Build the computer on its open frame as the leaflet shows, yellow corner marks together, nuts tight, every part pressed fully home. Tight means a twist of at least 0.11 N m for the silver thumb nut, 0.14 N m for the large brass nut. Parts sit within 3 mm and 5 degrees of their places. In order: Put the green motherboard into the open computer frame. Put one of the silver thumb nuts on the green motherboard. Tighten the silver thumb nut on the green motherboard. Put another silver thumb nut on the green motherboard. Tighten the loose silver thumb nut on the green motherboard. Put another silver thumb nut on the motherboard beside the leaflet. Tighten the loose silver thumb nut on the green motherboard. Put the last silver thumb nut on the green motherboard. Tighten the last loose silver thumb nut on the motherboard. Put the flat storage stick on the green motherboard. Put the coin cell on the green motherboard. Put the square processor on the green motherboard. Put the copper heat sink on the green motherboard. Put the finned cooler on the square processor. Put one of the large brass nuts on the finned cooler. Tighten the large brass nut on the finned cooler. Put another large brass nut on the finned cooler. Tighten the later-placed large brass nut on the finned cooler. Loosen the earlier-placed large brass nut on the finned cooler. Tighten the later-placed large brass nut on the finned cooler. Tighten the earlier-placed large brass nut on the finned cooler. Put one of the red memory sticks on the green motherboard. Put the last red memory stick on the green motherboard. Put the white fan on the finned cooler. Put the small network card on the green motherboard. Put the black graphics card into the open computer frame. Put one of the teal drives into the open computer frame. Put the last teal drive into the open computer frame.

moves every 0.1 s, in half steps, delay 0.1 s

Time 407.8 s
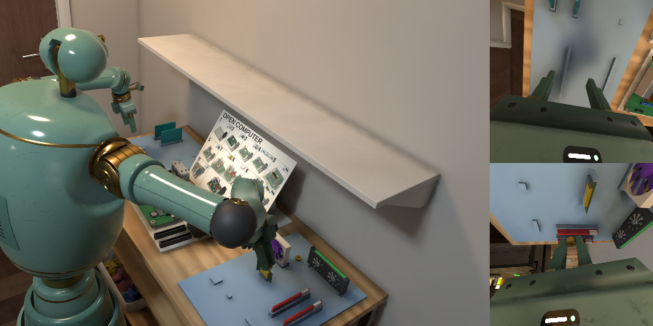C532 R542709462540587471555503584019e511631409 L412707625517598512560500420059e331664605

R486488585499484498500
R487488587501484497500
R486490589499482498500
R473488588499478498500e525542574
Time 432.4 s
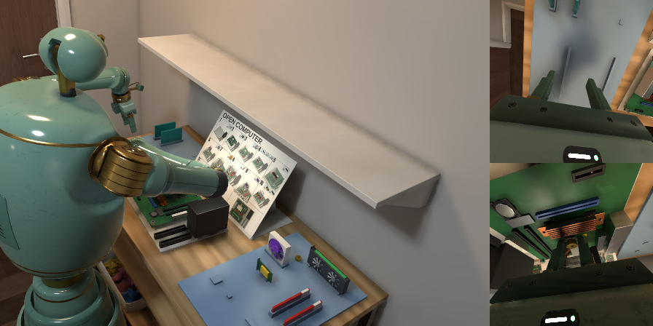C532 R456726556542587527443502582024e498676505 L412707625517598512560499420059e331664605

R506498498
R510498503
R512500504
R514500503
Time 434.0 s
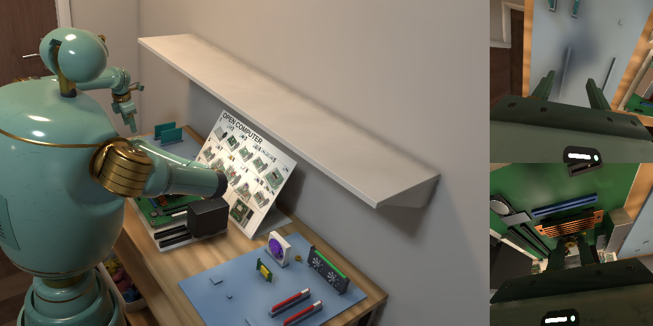C532 R457726558543586527443502582025e497677505 L413707625517598512560499420059e331664605

R495498493
R501500491
R504500490
R505500491
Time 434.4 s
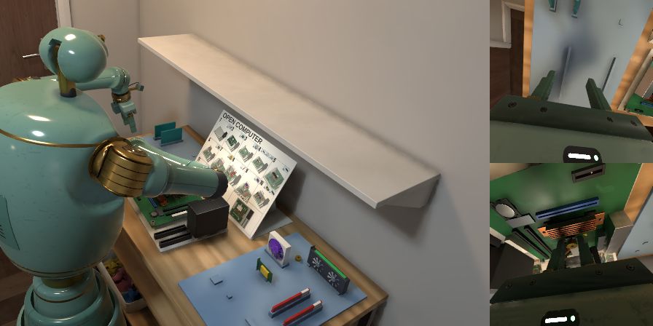C532 R456726556542587527443502582024e497677505 L412707625517598512560499420059e331664605

R506498498
R508498499
R512498502
R513498501
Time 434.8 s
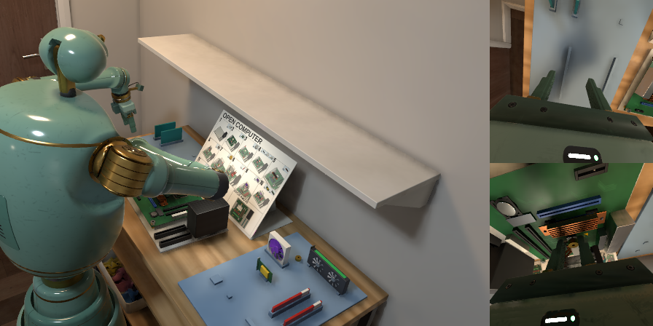C532 R457726556542587527443502582025e498677504 L412707625517598512560499420059e331664605

R511498500
hold
R506500498
hold
hold
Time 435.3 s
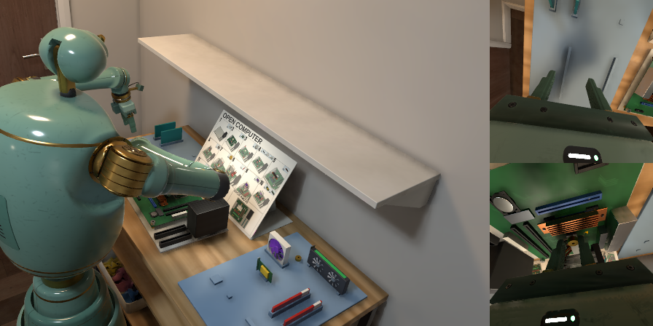C532 R458726557541587527443502582025e499677503 L412707625517598512560499420059e331664605

R507500501
R509500505
R507502506
R500500506
R497500508
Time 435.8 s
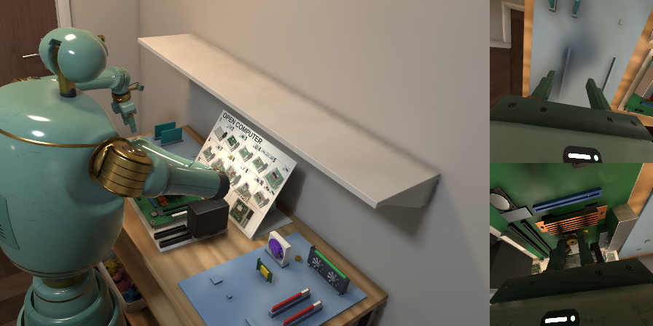C532 R459726558542587527443502582024e499677503 L412707625517598512560499420059e331664605

R496500506
R494498500
R490498497
R487498494
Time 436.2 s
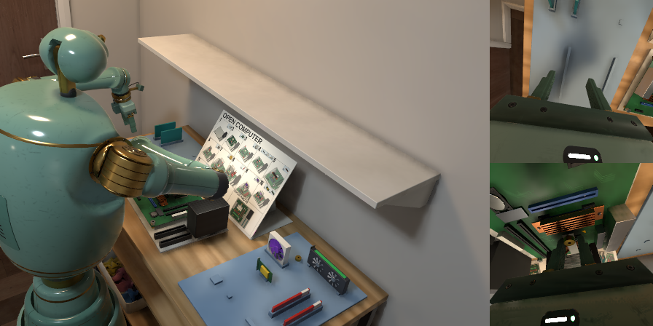C532 R459726559542587527443502582024e498677504 L413707625517598512560499420059e331664605

R484498493
R487498494
R491498495
R497498493
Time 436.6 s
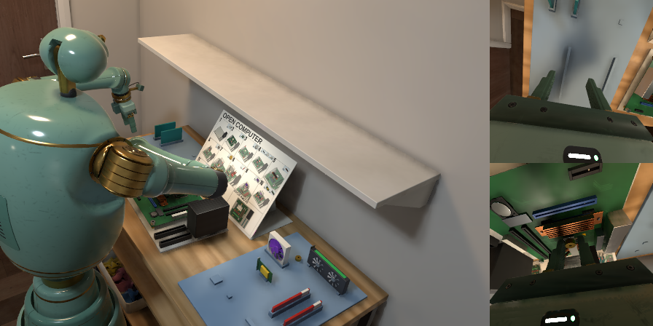C532 R456726557542587527443502582024e497677505 L413707625517598512560499420059e331664605

R503498492
R505500491
R505500491
R506500498
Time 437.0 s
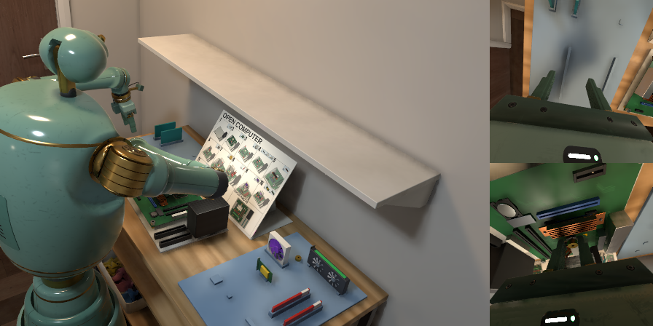C532 R456726556542587527443502582024e498677505 L412707625517598512560499420059e331664605

R509500501
R512500504
R513500506
R512500504
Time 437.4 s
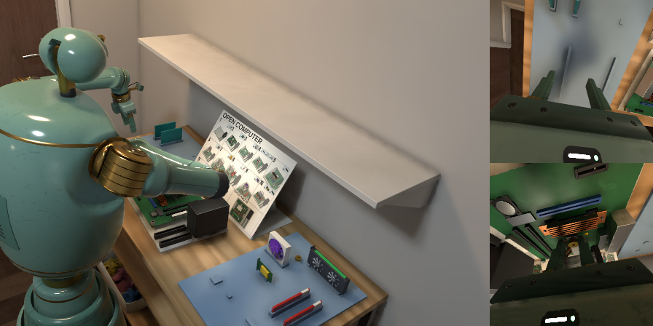C532 R458726556542587527443502582025e499677504 L412707625517598512560499420059e331664605

R510500504
R507500506
R500500506
R496500506
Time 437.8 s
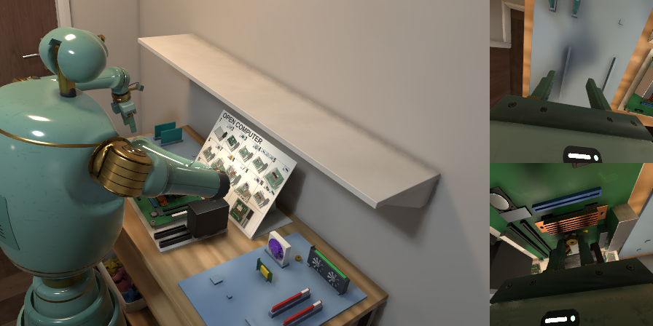C532 R459726558542587527443502582024e499677504 L412707625517598512560499420059e331664605

R493498505
R492498501
R490498497
R488498496
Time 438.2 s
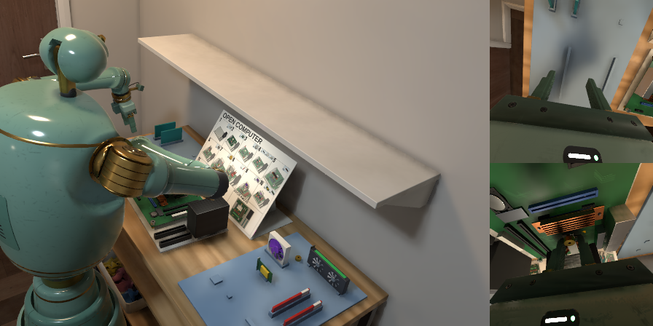C532 R459726559542587527443502582025e498677505 L413707625517598512560499420059e331664605

R487498494
R487498494e496508500
R491500493
R494500491
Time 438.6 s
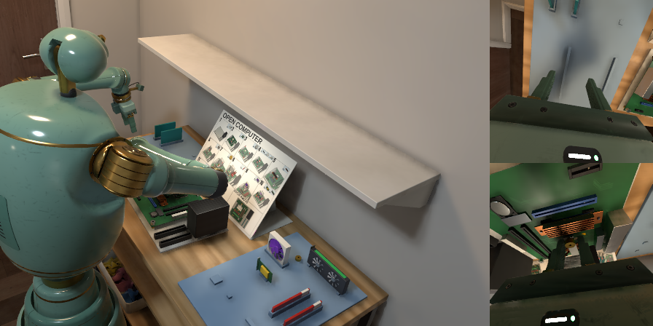C532 R457726558542586527443502582025e497677505 L413707625517598512560499420059e331664605

R501498491
R505500491
R505500491
R505500496
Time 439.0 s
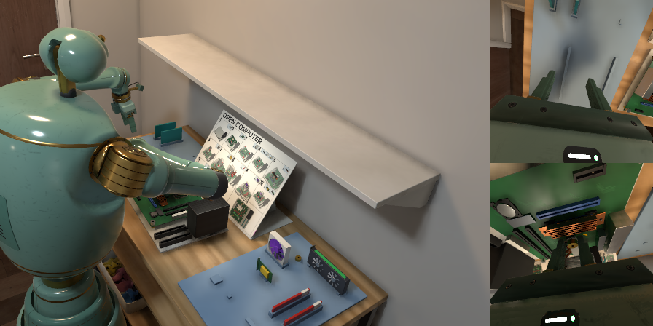C532 R457726556542587527443502582024e498677504 L412707625517598512560499420059e331664605

R509500501
R512498504
R513500506
R513500506
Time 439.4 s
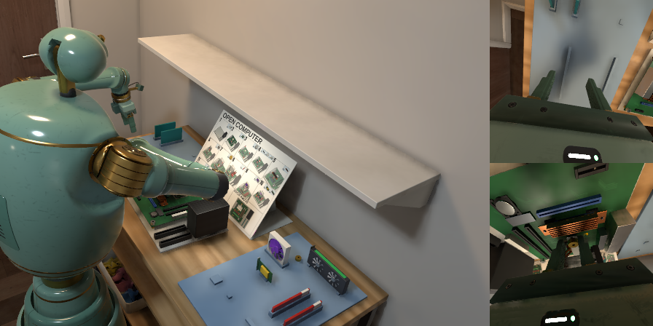C532 R457726556542587527443502582025e498677504 L412707625517598512560499420059e331664605

R510500504
R504498505
R499498507
R496500506
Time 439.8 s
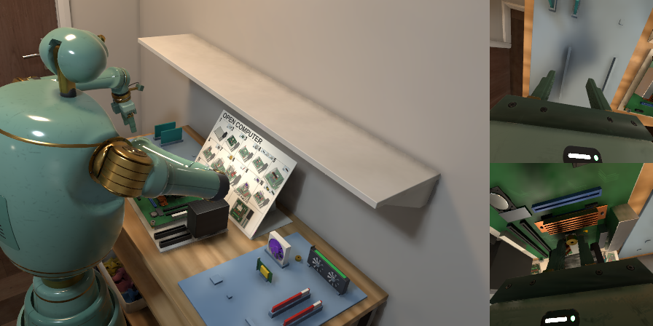C532 R459726558542587527443502582024e499677503 L412707625517598512560499420059e331664605

R495500504
R492498501
R490498497
R487498494
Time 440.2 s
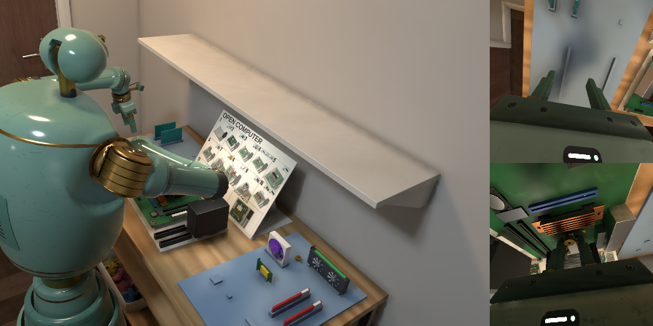C532 R459726559542587527443502582025e498677504 L413707625517598512560499420059e331664605

R487498494
R489498494
R491498493
R495498493
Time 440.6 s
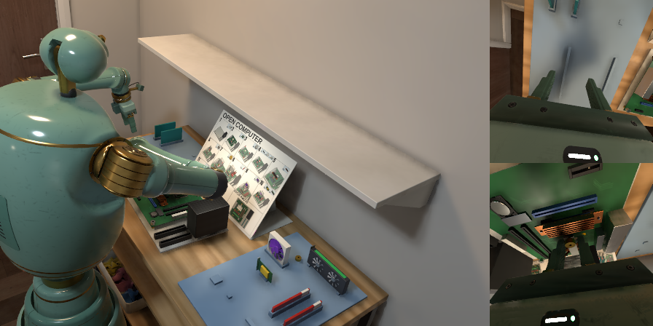C532 R457726558542587527443502582024e497677505 L413707625517598512560499420059e331664605

R501500493
R505500491
R506500493
R506498498
